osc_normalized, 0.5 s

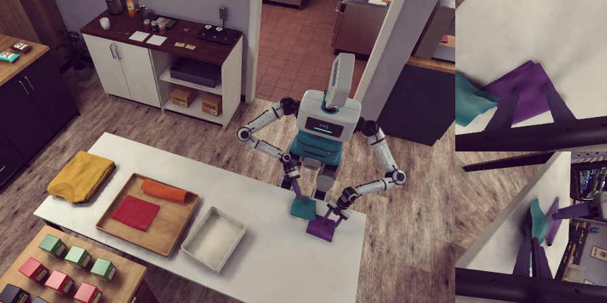R 393 -7 39, 58 61 -54, 38 39 84, 5. L 503 194 18, 36 -16 -92, 40 92 -1, 54. Base. Camera 1506 -13 1721, -59 -25 -77, -39 92 -1

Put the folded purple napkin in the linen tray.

[0.206, 0.219, 0.000, 0.003, -0.002, 0.232, 0.90, 0.016, 0.309, 0.000, -0.001, -0.010, 0.234, 0.16, 0.000, 0.000, 0.000]
